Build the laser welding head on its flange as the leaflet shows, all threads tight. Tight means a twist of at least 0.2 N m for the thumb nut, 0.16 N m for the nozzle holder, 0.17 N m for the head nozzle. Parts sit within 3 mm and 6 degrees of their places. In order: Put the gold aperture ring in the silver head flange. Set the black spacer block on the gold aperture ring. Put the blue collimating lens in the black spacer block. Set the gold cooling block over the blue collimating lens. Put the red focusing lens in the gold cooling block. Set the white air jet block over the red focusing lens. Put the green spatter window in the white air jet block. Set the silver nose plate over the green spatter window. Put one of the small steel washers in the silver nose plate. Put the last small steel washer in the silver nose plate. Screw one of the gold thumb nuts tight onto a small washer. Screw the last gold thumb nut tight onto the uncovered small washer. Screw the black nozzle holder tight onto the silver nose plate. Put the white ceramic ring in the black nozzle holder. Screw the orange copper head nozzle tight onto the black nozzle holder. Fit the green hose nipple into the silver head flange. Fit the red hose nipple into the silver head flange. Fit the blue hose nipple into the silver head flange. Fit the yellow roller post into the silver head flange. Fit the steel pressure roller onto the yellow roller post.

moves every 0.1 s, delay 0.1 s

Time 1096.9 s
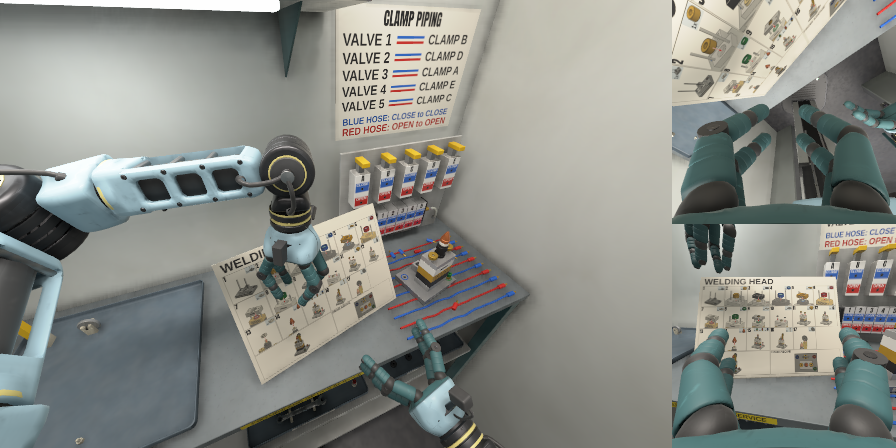C538 R530617301449493586586500551111t519434631i519566631m481566631r481434631e596605189 L483588313496599488596500473030t519523631i519477631m481477631r481522631e415540302

B490514503
B496506501
hold
hold
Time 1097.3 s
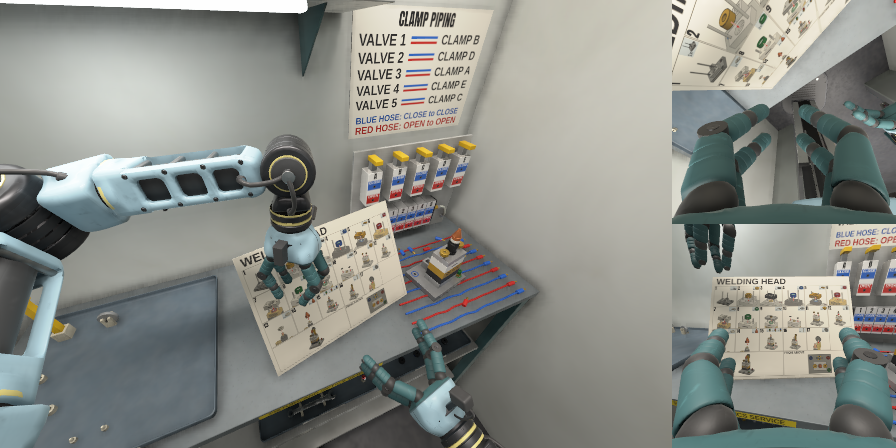C538 R529617301449493586586500551111t519434631i519566631m481566631r481434631e593605188 L483588313496599488596501473030t519523631i519477631m481477631r481522631e412540300

hold
hold
hold
L494500498
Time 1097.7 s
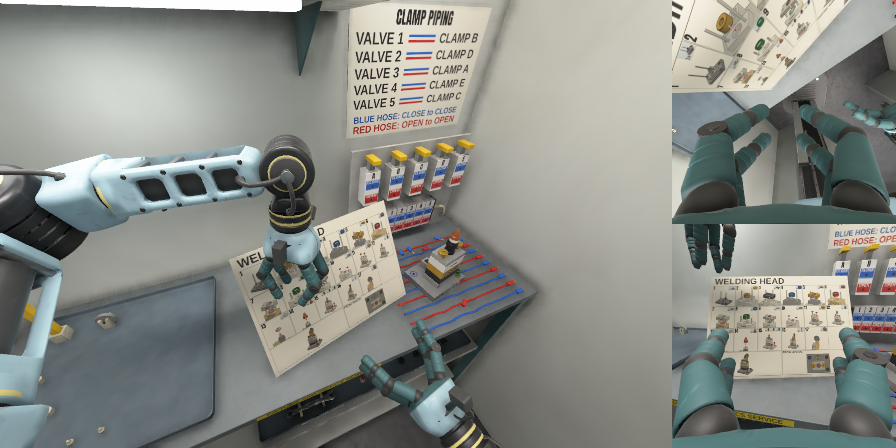C538 R529617301449493586586500551111t519434631i519566631m481566631r481434631e594605188 L483587313496599488596501473030t519523631i519477631m481477631r481522631e412540300

L489501497
L480501495500499500500
L471501491500498500500
L460501488
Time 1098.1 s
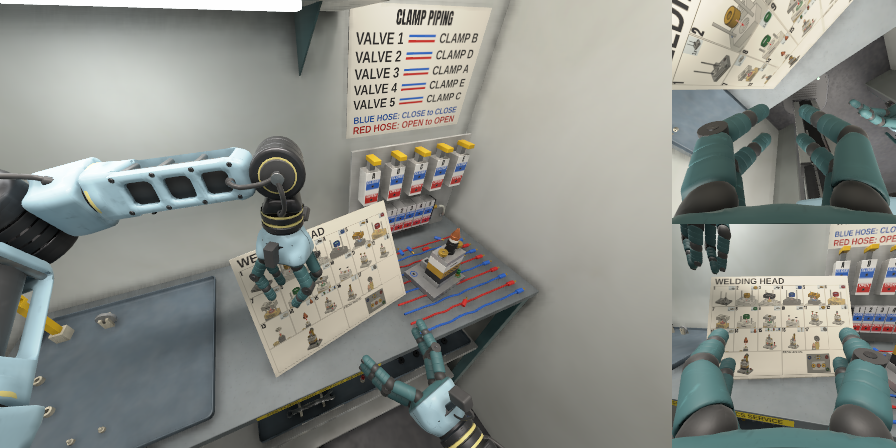C538 R529617301449493586586500551111t519434631i519566631m481566631r481434631e593605187 L476588311496599488597500474030t519523631i519477631m481477631r481522631e407541298

L452501485500498500500
L447502485500497500500
L445504485
L445507486499497501500
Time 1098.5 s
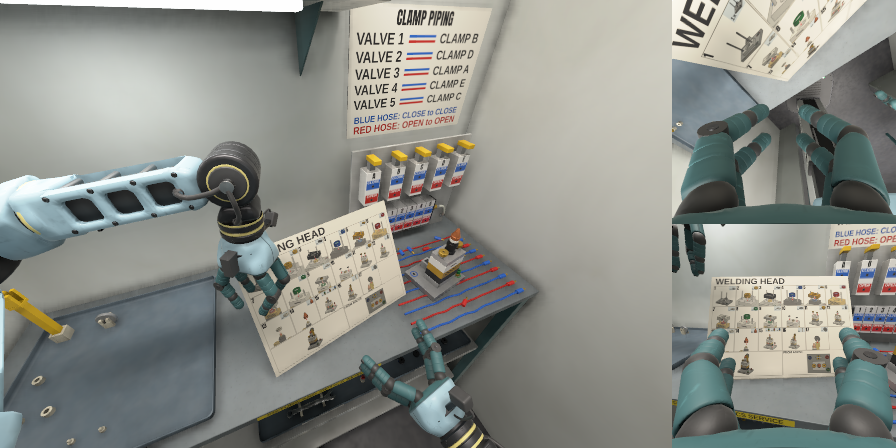C538 R529617301449493586586500551111t519434631i519566631m481566631r481434631e594605188 L462589308497599488597500476030t519523631i519477631m481477631r481522631e394545287

L446510488499497501500
L446512490
L445514491500497501500
L444515490500497501500
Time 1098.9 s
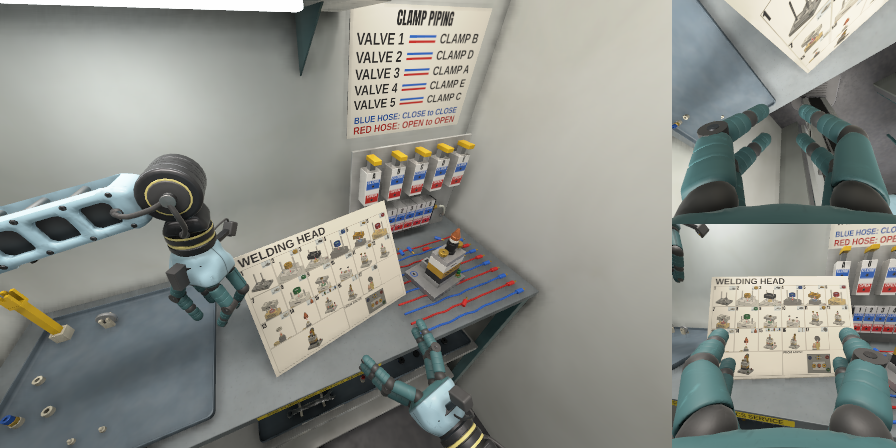C538 R529617301449493586586500551111t519434631i519566631m481566631r481434631e594605188 L443593305498599488598500480030t519523631i519477631m481477631r481522631e383551273

L443516489500497501500
L442516489500497501500
L442516489
L442516490500497501500e491516448
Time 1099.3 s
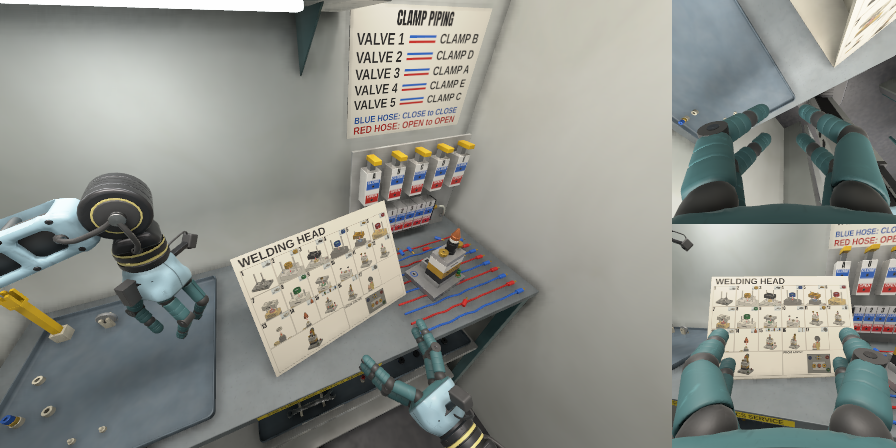C538 R529617301449493586586500551111t519434631i519566631m481566631r481434631e594605188 L428597302498599488598500482030t519523631i519477631m481477631r481522631e376556256

L442516490
L443516490500497501500
L444516490500497501500e500512458
Re499497500 L444516490500497502500
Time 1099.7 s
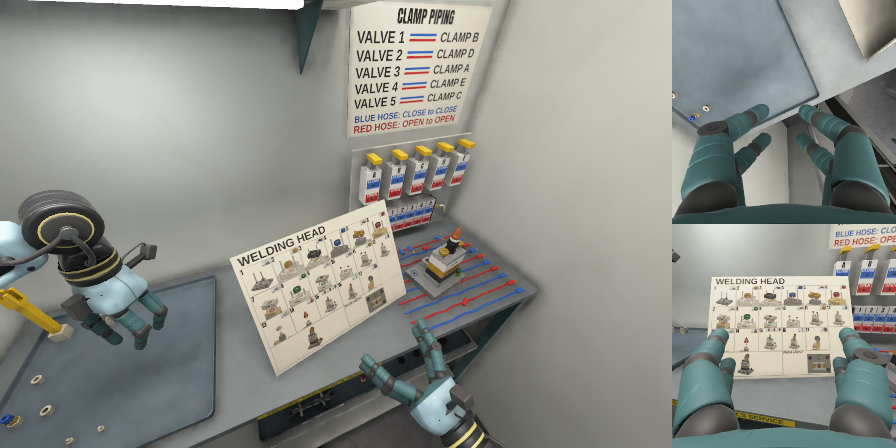C538 R529616301449493586586500551111t519434631i519566631m481566631r481434631e594605188 L408602299499599488599499486030t519523631i519477631m481477631r481522631e375559241

L444517490500497501500
L444518489
L445521488500497501500e505503471
L445521488
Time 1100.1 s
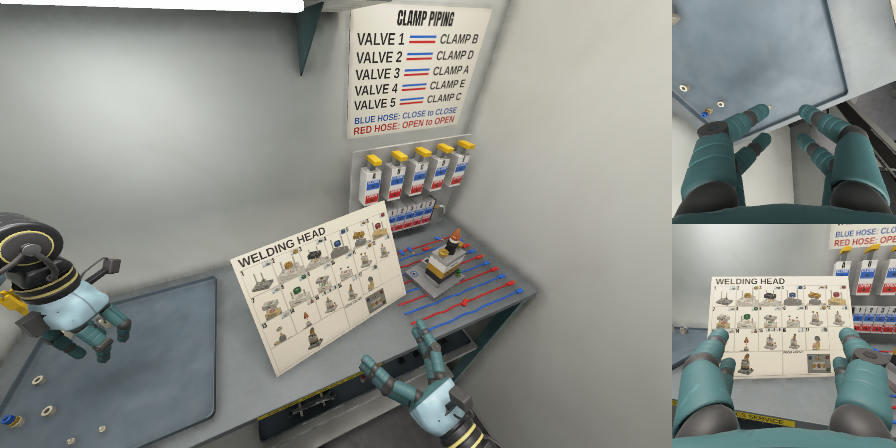C538 R529617301449493586586500551111t519434631i519566631m481566631r481434631e594605188 L393608296499599488599499488030t519523631i519477631m481477631r481522631e376560230

L446521488500497502500
L446520489500497502500
L446519488500497501500e503501488
L446519488500497501500
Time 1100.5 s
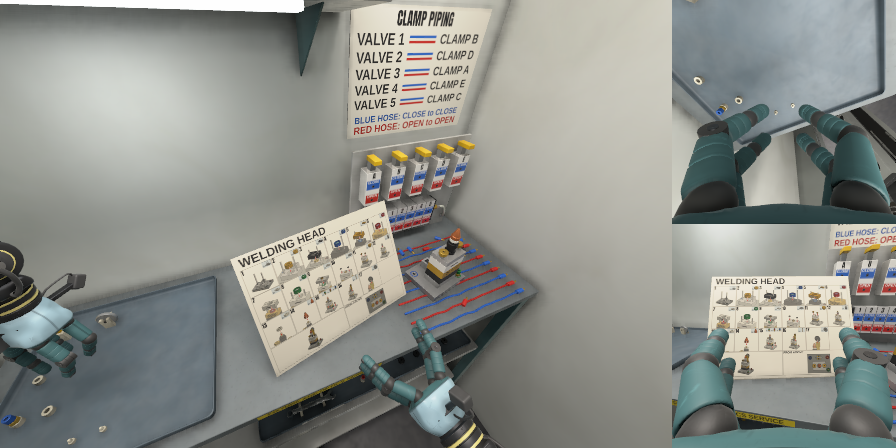C538 R529617301449493586586500551111t519434631i519566631m481566631r481434631e594605188 L376615293499599487600500492030t519523631i519477631m481477631r481522631e377561224

L445519488
L446519489500497501500e501501498
L447520490
L447521489500497502500
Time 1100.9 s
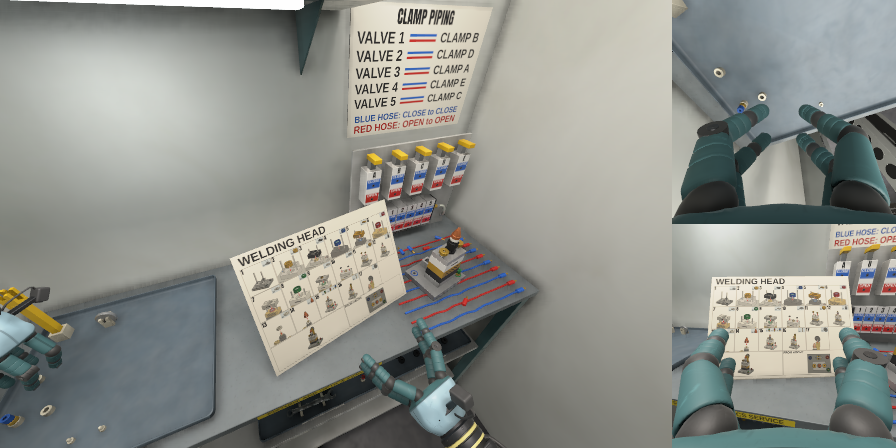C538 R529617301449493586586500551111t519434631i519566631m481566631r481434631e594605188 L359621290500599487600499495030t519523631i519477631m481477631r481522631e378561223

L447523488500497502500e498502507
L451524489
L457526491501498501500
L470528494
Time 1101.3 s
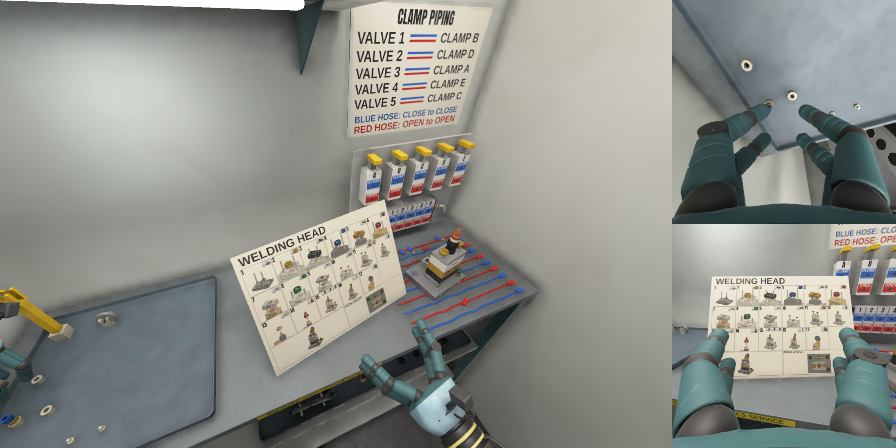C538 R529616301449493586586500551111t519434631i519566631m481566631r481434631e594605188 L344628286500599487600499497030t519523631i519477631m481477631r481522631e377561226

L482529497
L491526498500500502500
L496521499
L499514499
